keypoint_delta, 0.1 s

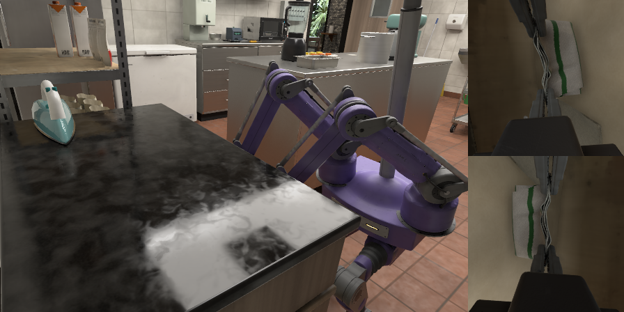R -173 610 830, -56 41 -72, -34 -91 -25, 4. L -110 614 746, -84 38 -39, 31 92 22, 4. Camera 1140, 2 42 91, 100 -4 0

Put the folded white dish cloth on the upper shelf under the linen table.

R507507506505508502500501500 L506504504504511504500503501
